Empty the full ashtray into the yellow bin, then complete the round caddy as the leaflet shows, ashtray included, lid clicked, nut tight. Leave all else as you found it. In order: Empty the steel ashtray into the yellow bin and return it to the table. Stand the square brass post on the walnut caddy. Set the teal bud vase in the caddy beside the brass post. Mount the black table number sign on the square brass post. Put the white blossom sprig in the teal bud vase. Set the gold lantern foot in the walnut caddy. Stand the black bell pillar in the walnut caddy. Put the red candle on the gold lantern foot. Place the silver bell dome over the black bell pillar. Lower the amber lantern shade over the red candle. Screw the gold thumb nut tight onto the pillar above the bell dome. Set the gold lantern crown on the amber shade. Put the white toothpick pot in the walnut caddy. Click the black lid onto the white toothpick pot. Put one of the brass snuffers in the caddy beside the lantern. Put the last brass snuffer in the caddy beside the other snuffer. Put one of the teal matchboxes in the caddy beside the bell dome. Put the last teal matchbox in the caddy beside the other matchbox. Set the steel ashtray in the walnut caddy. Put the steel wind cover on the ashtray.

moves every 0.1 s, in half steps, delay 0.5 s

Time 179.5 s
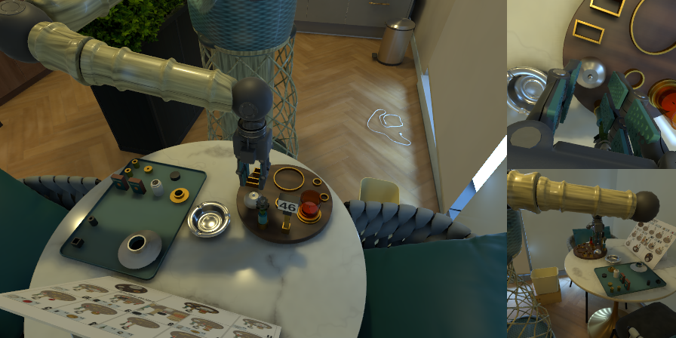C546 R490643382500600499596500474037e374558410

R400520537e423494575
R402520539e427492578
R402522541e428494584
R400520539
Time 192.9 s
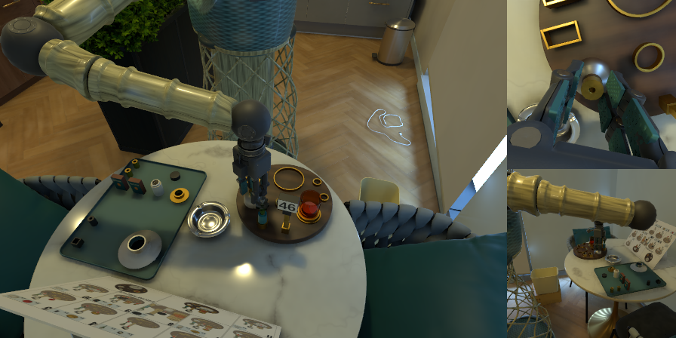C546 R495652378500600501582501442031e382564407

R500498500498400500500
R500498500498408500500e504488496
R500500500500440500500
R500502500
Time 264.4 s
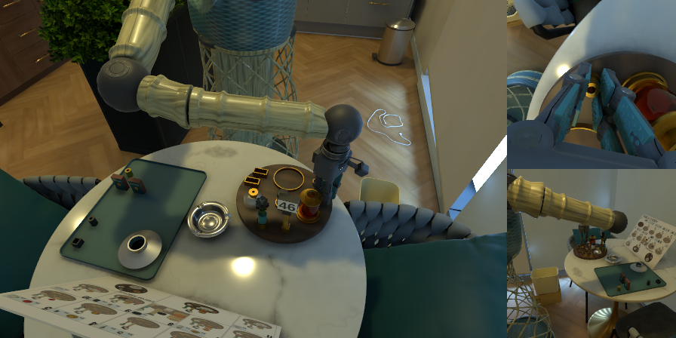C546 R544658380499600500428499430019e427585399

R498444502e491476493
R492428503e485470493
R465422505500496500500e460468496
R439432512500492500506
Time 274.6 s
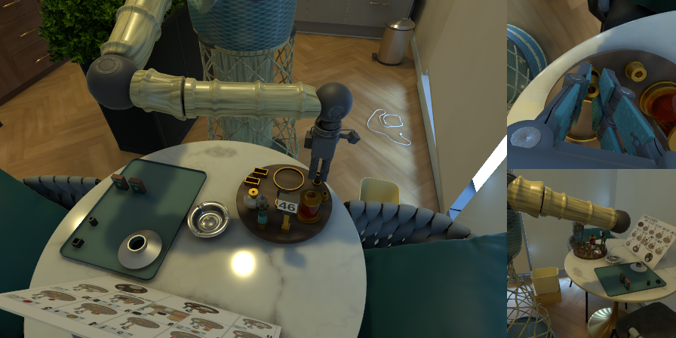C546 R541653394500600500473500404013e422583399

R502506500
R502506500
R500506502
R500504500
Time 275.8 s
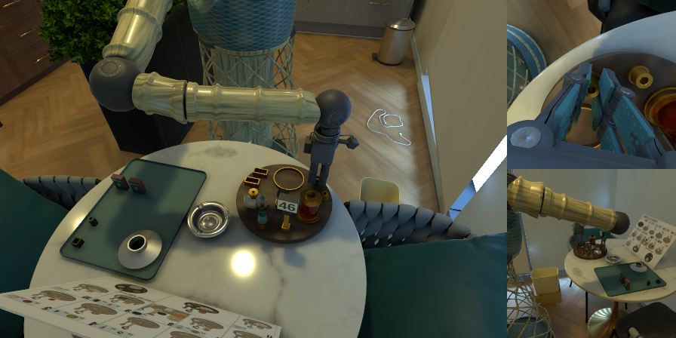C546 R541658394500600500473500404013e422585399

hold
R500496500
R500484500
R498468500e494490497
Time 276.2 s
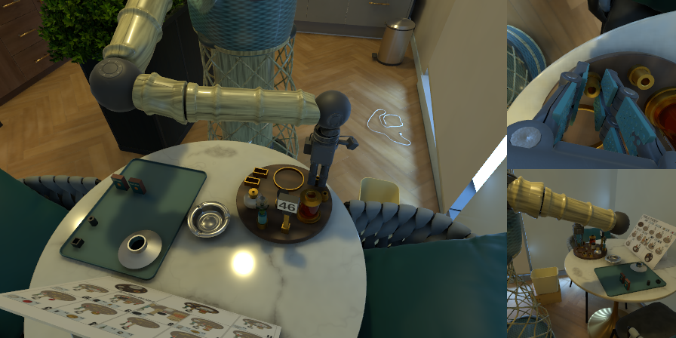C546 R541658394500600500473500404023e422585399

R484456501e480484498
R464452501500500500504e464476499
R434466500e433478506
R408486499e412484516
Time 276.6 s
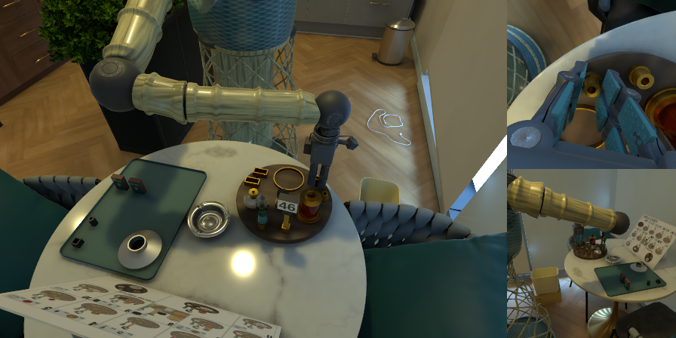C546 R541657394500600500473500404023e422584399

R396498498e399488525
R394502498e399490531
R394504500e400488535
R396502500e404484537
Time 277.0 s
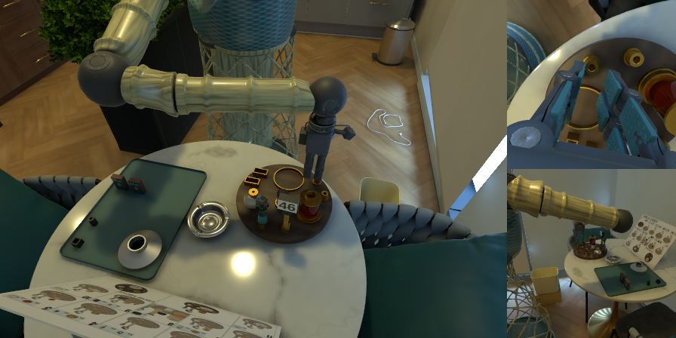C546 R533648394500600500473500404027e413580399

R396502498e404482541
R394504498e407482546
R394502500e411480550
R396502500e411478554
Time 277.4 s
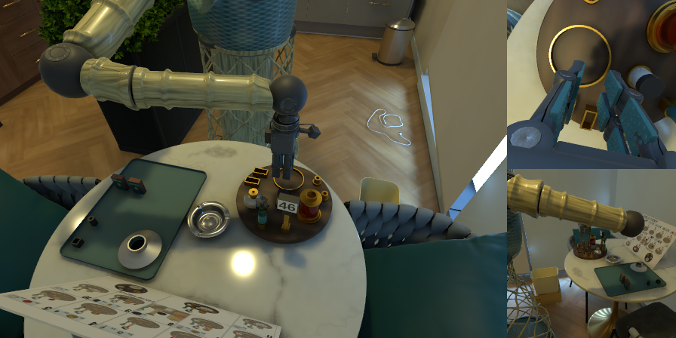C546 R510648394500600500473500404027e391578406

R398502499e416478557
R396504498e418478561
R396502498e422474563
R394502500502498502500e426474565
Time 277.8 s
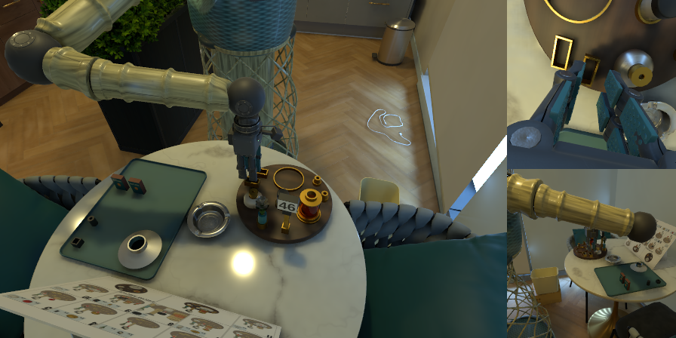C546 R487649394500600500473500404027e370573416

R396502500e429474568
R398502501e433474570
R396502498
R396502498
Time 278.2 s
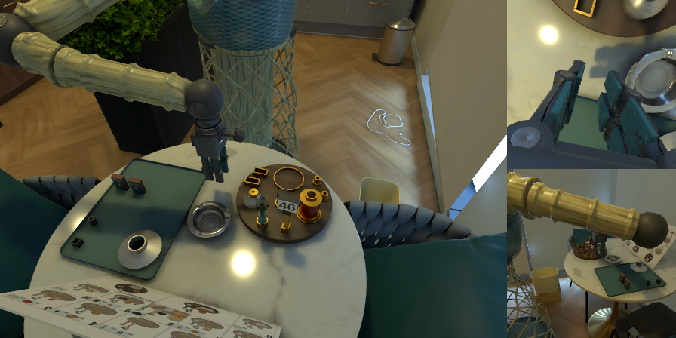C546 R464650393500600500473500404027e352568430

R396502498
R398500499
R408500499
R420500501
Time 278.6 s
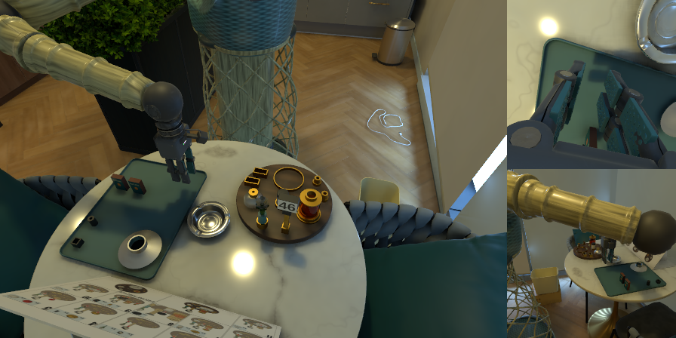C546 R441650393500600501474501404027e337562445

R442500501
R462500500
R484500501
R496500500
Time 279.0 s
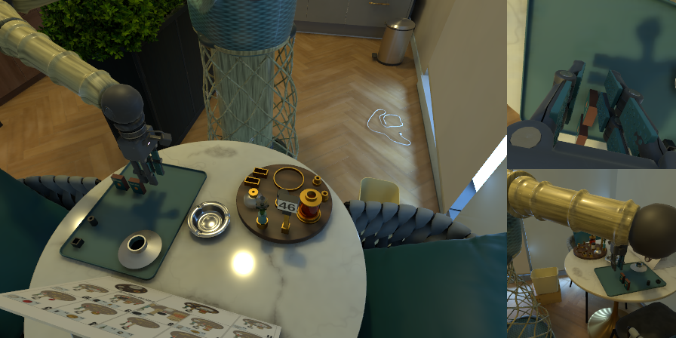C546 R419650393500600501474501404027e327555460

hold
hold
hold
hold
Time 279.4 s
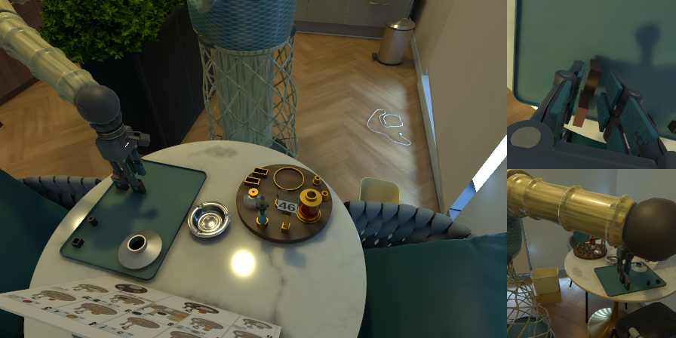C546 R410651393500600501474501404027e323553466

hold
R502498502
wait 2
R502500500
hold
R502504500
R500514500e500508500
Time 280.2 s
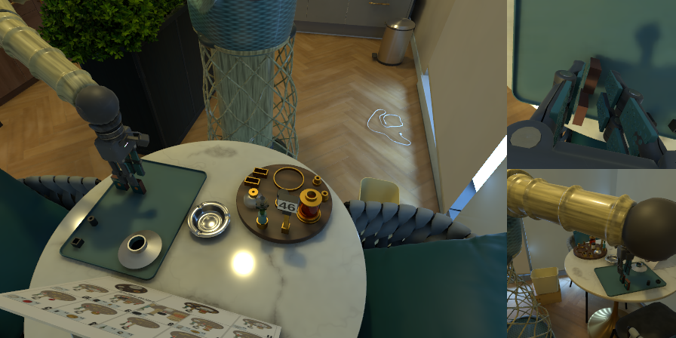C546 R410651393500600501474501404027e323553466

R500524500e502512496
R500532500e505516494
R502532500e505510492
R502526500e505506492
R502514500e502504496
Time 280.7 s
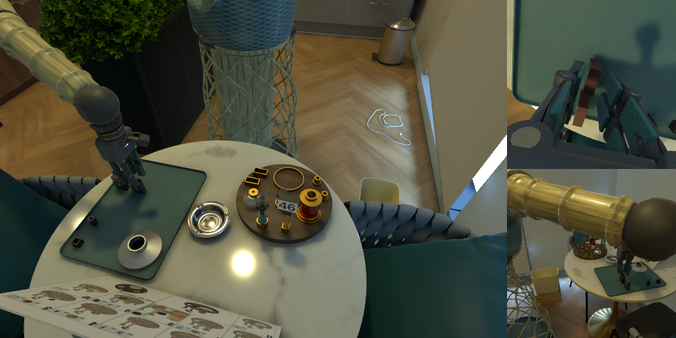C546 R410652393500600501474501404027e324554466

R502506502500502500500
hold
hold
R500498500500500500484
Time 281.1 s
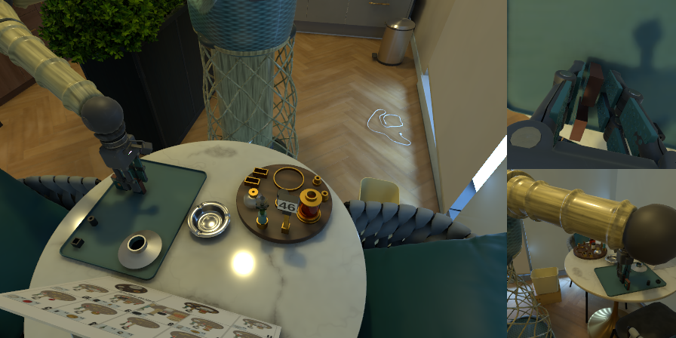C546 R410659393500600501474501404027e325556464

hold
hold
hold
hold
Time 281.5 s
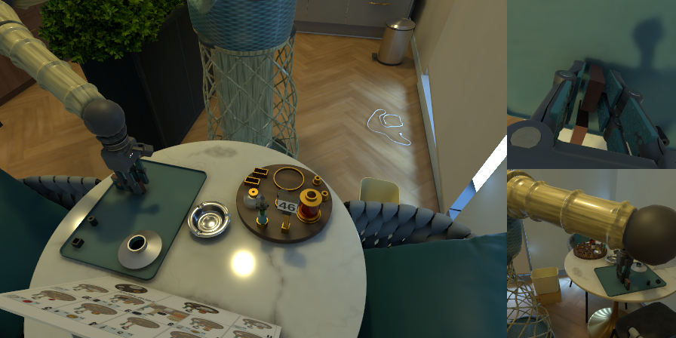C546 R410660393500600501473501404027e325556464

R502498500500500500495
R502496500
R502484500
R504468500
R518448502
R538436502
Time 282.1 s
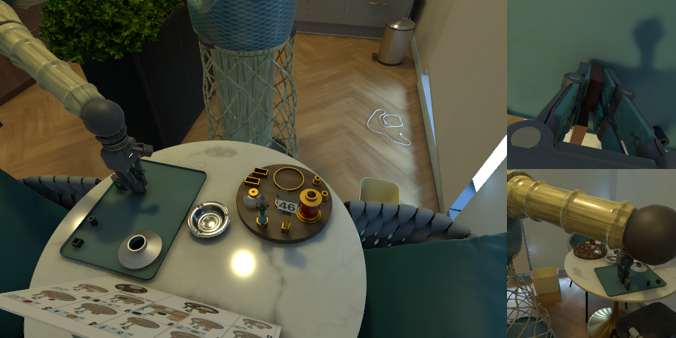C546 R410660393500600501473501404015e325556464

R566444502
R590460500
R602478501e540524433
R604490502e547530430
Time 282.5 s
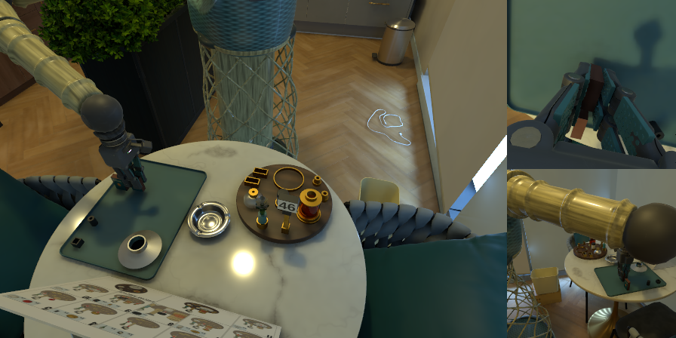C546 R410655393500600501473501404015e324555465

R606498504e551530428
R608498504e559528425
R610500502e565528424
R608500502e569526426
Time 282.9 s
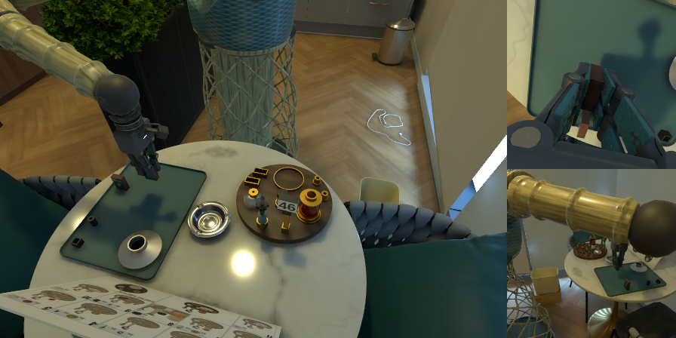C546 R429644393499600501473501404015e330557454

R608498504e573526428
R606498504e577524433
R606500502e580526435
R606502502e582526439
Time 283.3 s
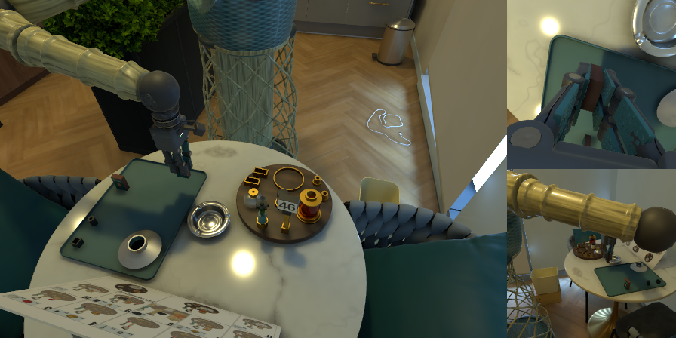C546 R452644394499600501473501404015e343563438

R596504503e575522449
R580506503e568518458
R556510503e549514472
R534512501e527512486
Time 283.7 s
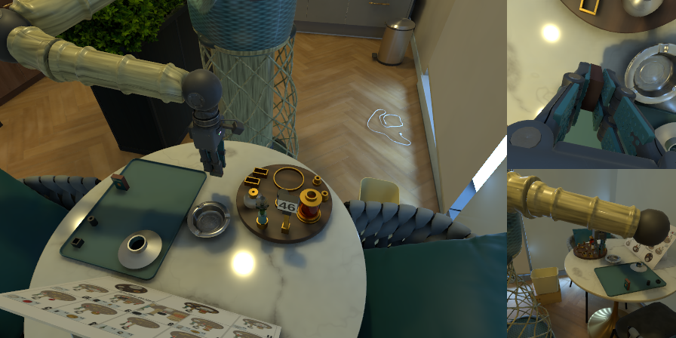C546 R475644394499600501473501404015e360569422

R514508499498500498500
R504504500
hold
hold
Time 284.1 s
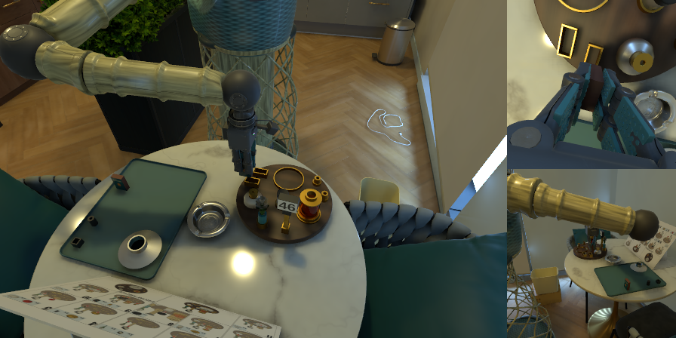C546 R492645395499600501473501404015e375573413

hold
hold
R498500500
hold
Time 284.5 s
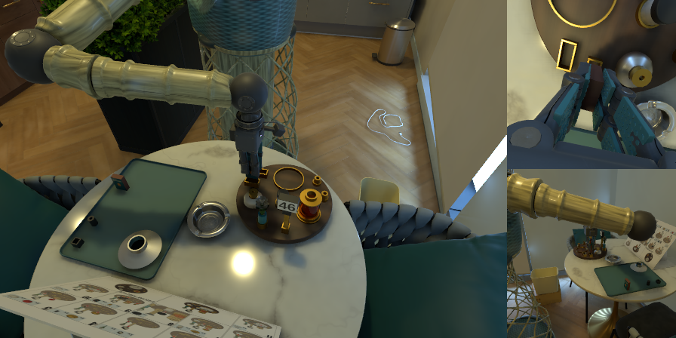C546 R494646395500600500473500404015e376574412

hold
R500498500
hold
hold
R502502502502500500500
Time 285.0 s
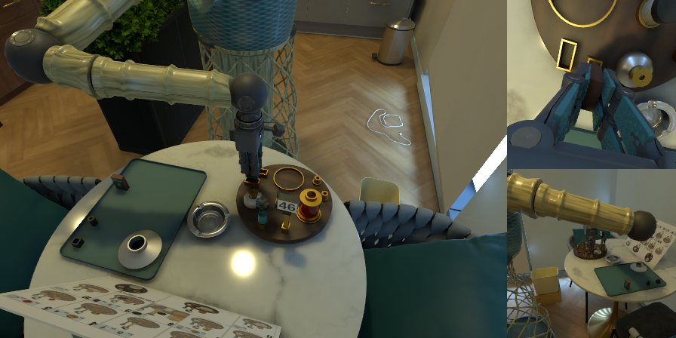C546 R494647395500600501473501404015e376574412

R502506502504500498500
R502512500504500496500
R500514500504500496500
R500514500
R500510500502500498500
R500508500
R500506500
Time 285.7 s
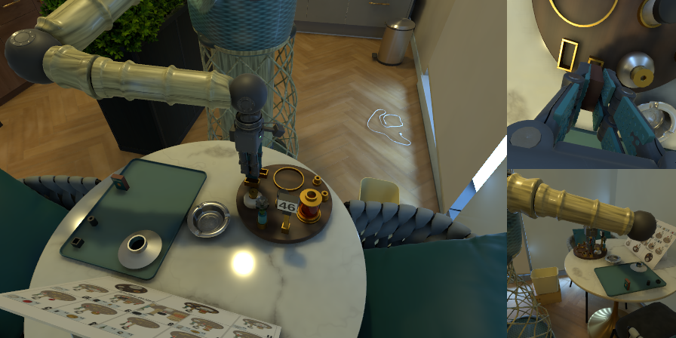C546 R494647395501600503473503404015e376574413

R498504500
R498502498
R496502498
hold
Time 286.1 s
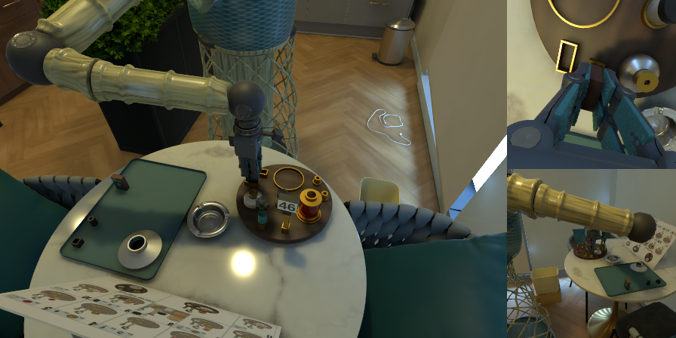C546 R494650395503600505473505404015e375575413

R500504500498500502500
R504506502495500506500
hold
hold
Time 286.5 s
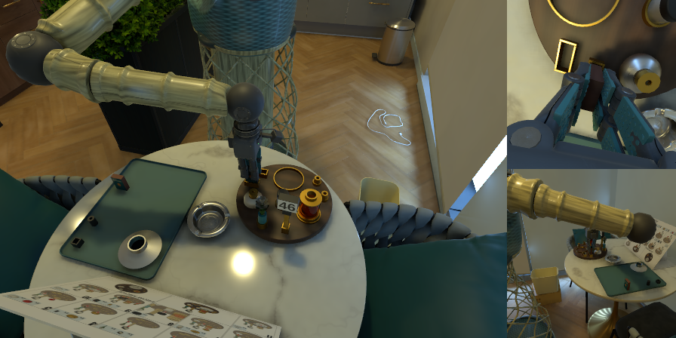C546 R493651394503600505473505404015e375575414

hold
R500504502
R502508502498500502500
R502512500
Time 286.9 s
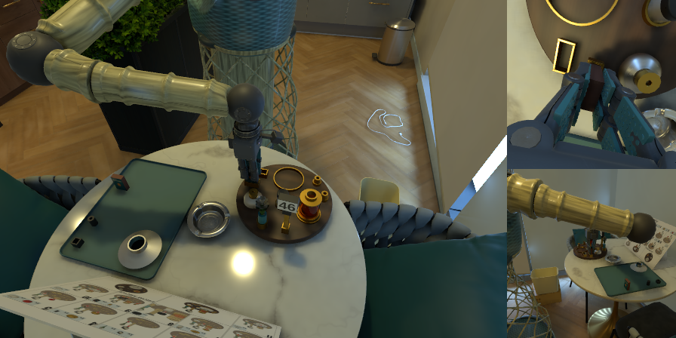C546 R494652394501600503473503404015e376576413

R502514500
R500512500
R500506500
hold
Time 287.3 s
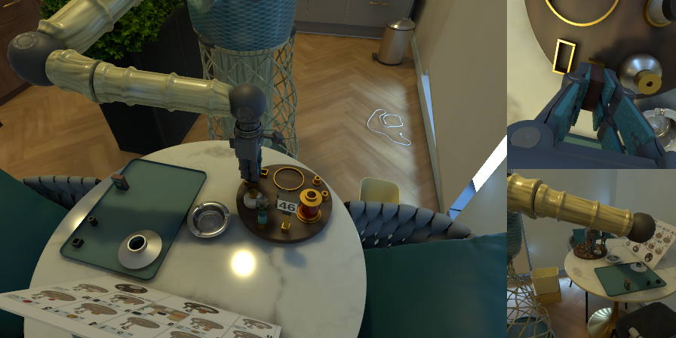C546 R494652395501600503473503404015e377576413

R502500502500500500510
R502500502500500500507
hold
hold
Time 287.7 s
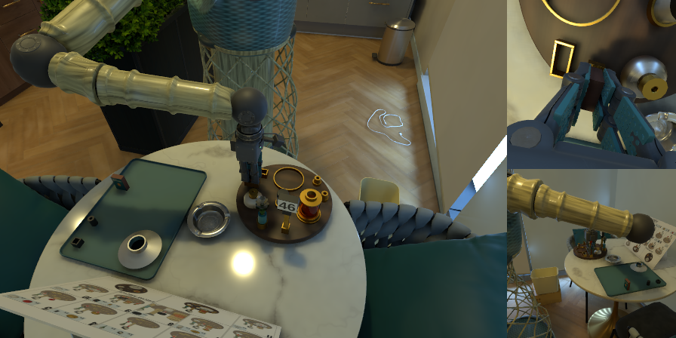C546 R494655395500600502473502404015e377577413

R500496500e500506502
R500484500
R500470500
R500452500
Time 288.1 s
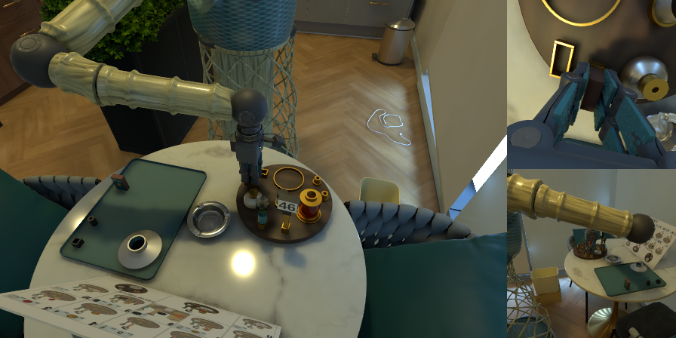C546 R494655395500600502473502404022e377577413

R492444499
R460460500e460478518
R426480501500500500506e432484540
R405498503e419484553
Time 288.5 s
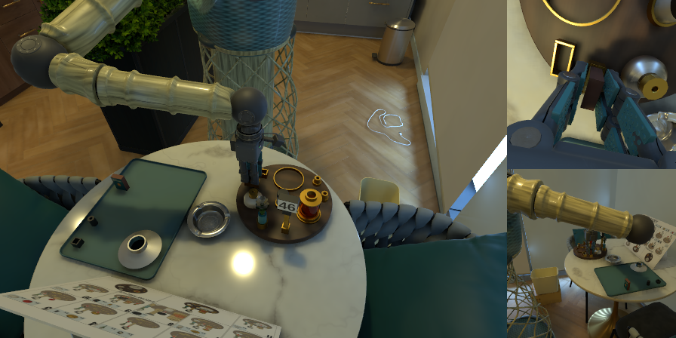C546 R494653395500600502473502404022e377576413

R399504503e416480559
R399508503e420480563
R399508503e424478565
R399508503e430478566
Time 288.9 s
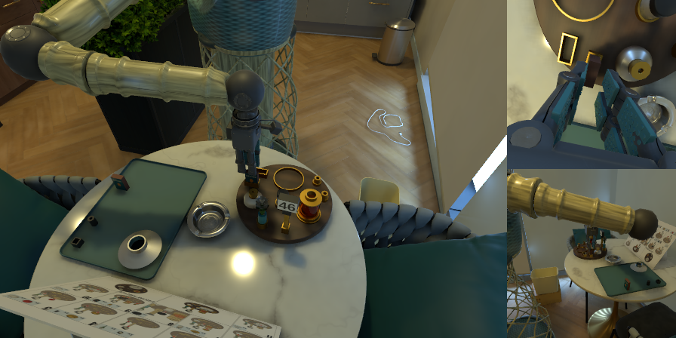C546 R490644394500600502473501404022e372572414

R399508505e433478568
R399508505e433474572
R401508503500498502500e437476573
R401508503
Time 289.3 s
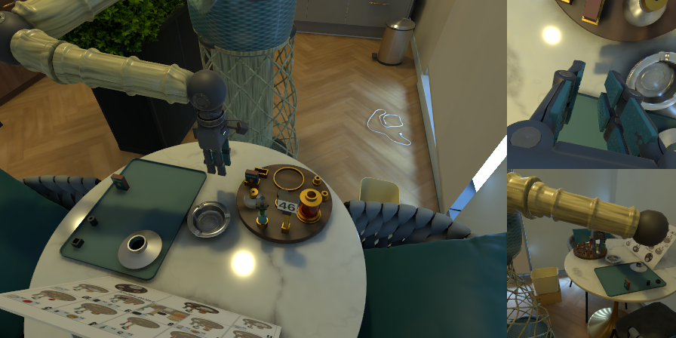C546 R466645395500600502473502404028e351566430

R401508501
R401508501498500500500
R401508503
R399508503
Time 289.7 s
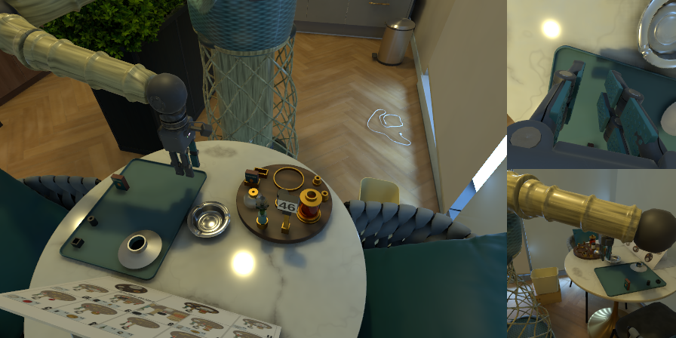C546 R447646396500600502473502404028e339562442

R403508503
R411506502
R426504501
R447504503
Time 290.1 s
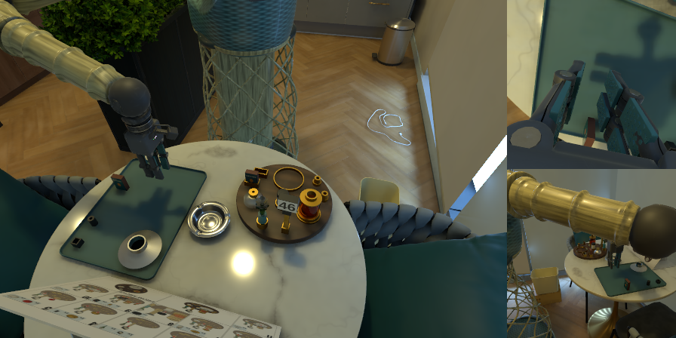C546 R422648396500600501474501404028e326555462

R466502501
R484500501
R496500500
hold
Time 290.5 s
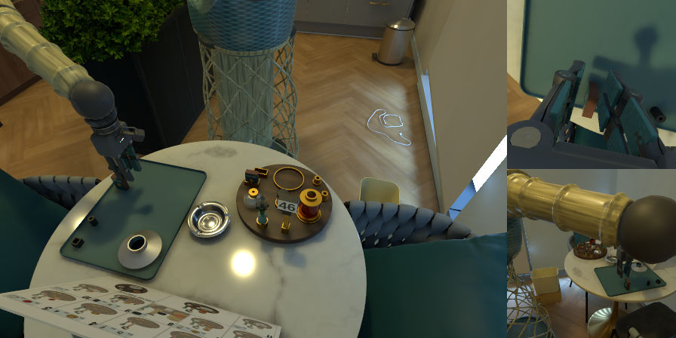C546 R402650397500600501474501404028e320550475

hold
hold
hold
R502498502
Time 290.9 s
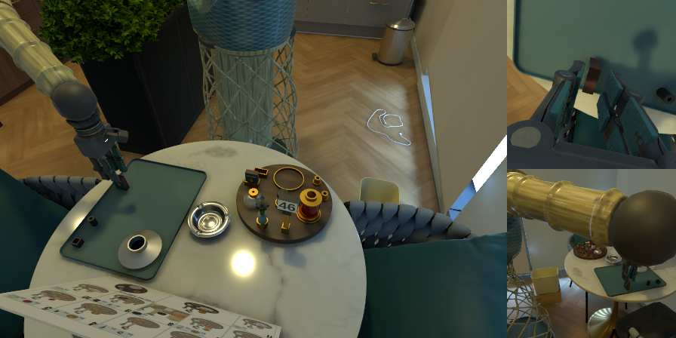C546 R396651397500600501474501404028e318549478

R504498502
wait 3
R500508500
R500520500
R502530500
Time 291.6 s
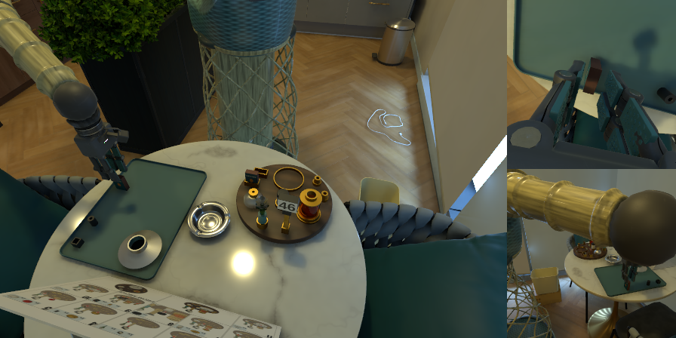C546 R396651397500600501474501404028e318549477

R502534500
R500528500
R500518500
R502508500
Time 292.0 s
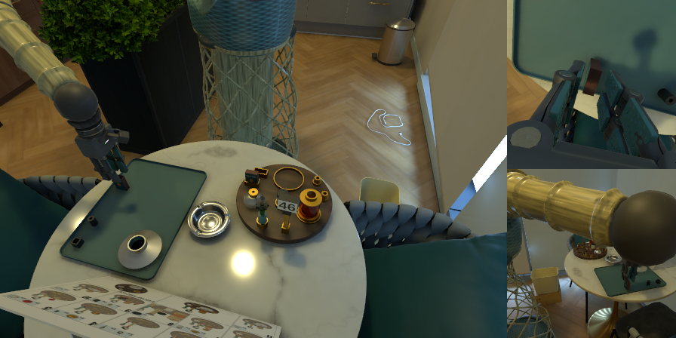C546 R396653397500600501474501404028e319550477

R502502502
hold
R502500500500500500483
hold
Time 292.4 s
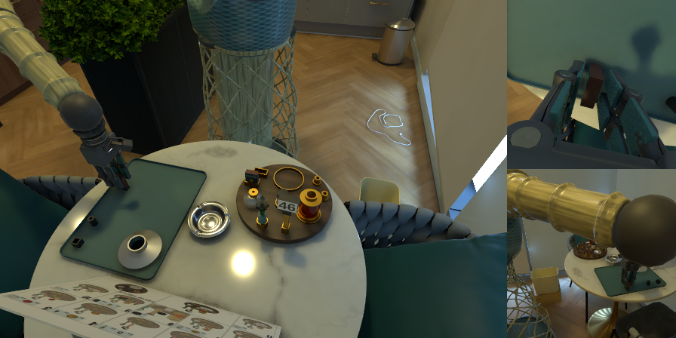C546 R396659397500600501474501404028e320551475

R500498500
hold
hold
R502500500500500502495
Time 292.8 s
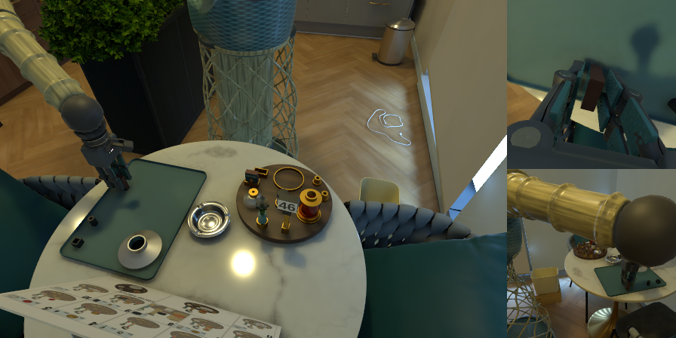C546 R396659397500600501474501404028e320551475

R502492500
R502476500
R506454503
R516436505
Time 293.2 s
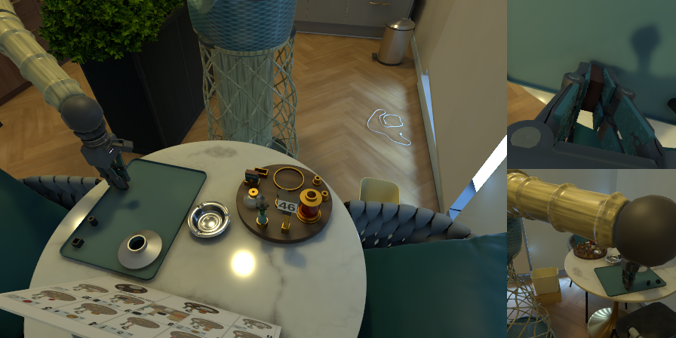C546 R396659397500600501474501404015e320551475

R541434510
R573450515
R595472519e518520457
R602490522
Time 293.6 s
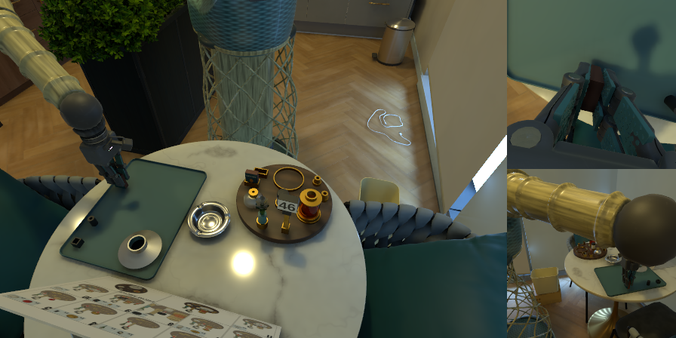C546 R396656397499600501474501404015e319551475

R602500526500502498500
R602498524
R606498524
R608500522e549536424
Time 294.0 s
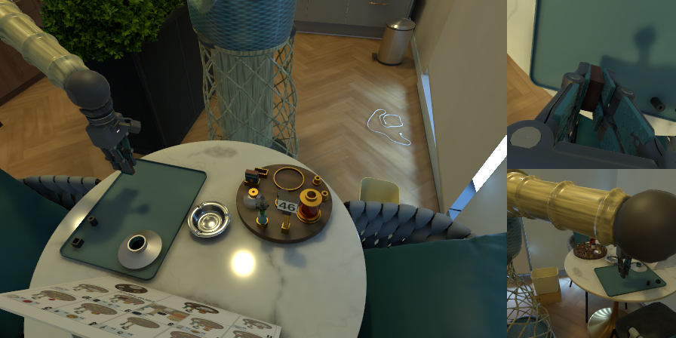C546 R410643400499600500474500404015e321551471

R607502520e553540425
R607502520e562538421
R605500514e568532420
R608500508e576532419
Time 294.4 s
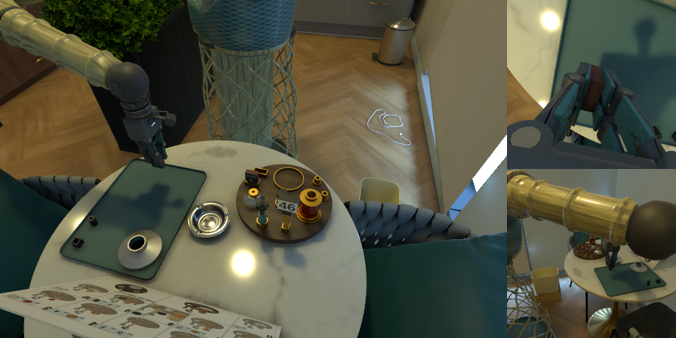C546 R432643405500600500473500404015e328556457

R606502502e582534421
R606504500e585536426
R607506494
R606506488
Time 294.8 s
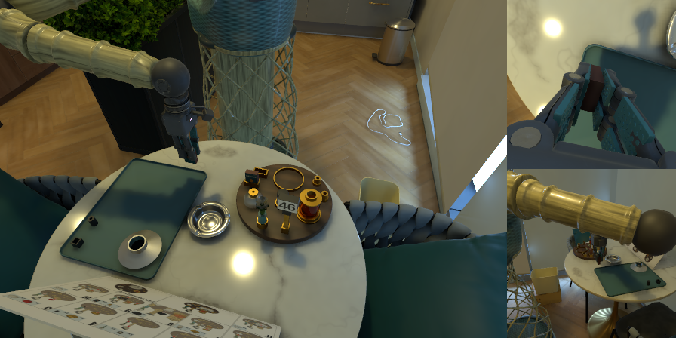C546 R455644409499600500473500404015e341564440

R598506485e590524442
R588506484e581524453
R568506484e563516466
R547504488e544510478
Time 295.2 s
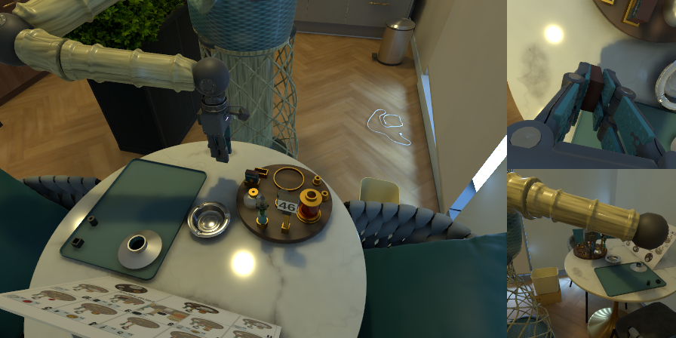C546 R478645408499600501473500404015e360571423

R527502492e525506488
Re508504497
R502500500
hold
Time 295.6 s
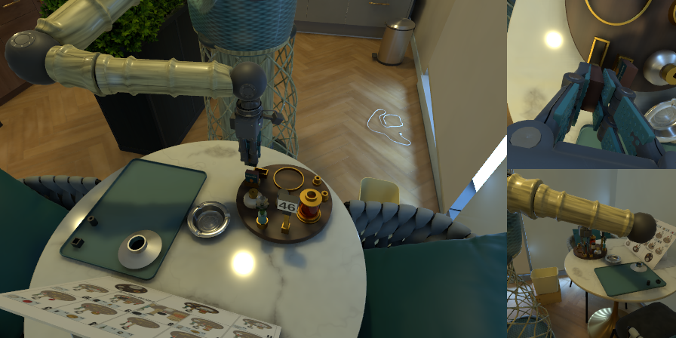C546 R497646405499600501473501404015e378576412

hold
R502502502
R504504502
R502510500502500498500
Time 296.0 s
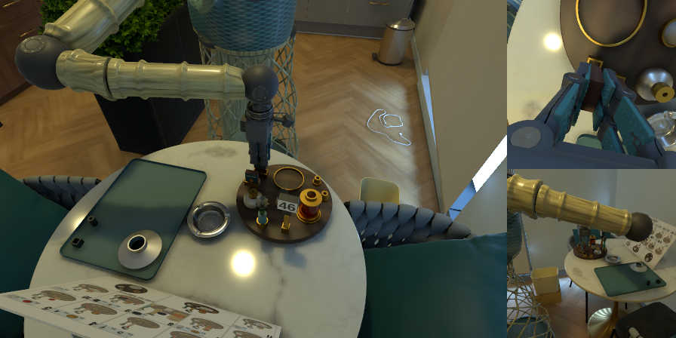C546 R500646404500600500473500404015e381577410

R500514498
R498512498502500496500
R500510500
R502508500502500498500
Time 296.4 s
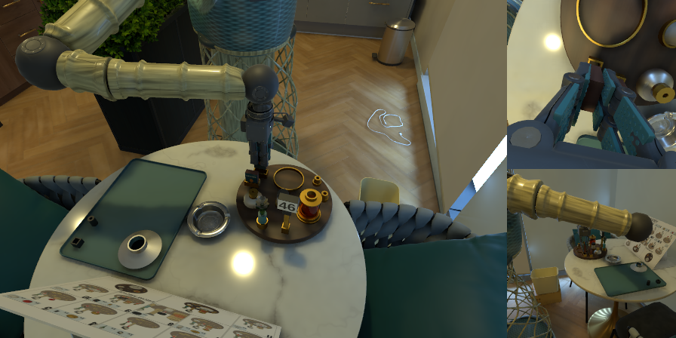C546 R501647404500600500473500404015e381577410

R502506500
R498504498
hold
R496502498
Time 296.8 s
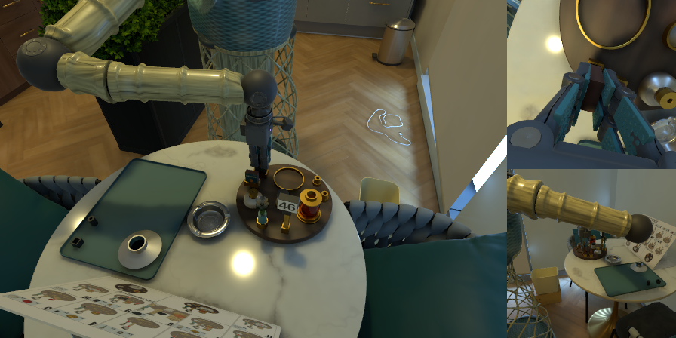C546 R500649404502600502473503404015e381578411

hold
R500504500498500504500
R504506502496500504500
R504504502496500504500
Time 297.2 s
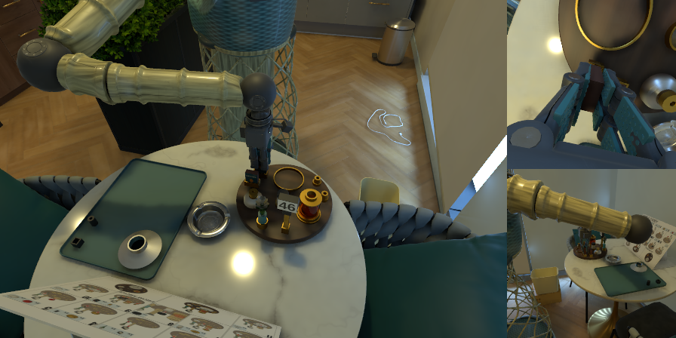C546 R500651403502600503473503404015e380578412

R502500502
hold
hold
R502502500
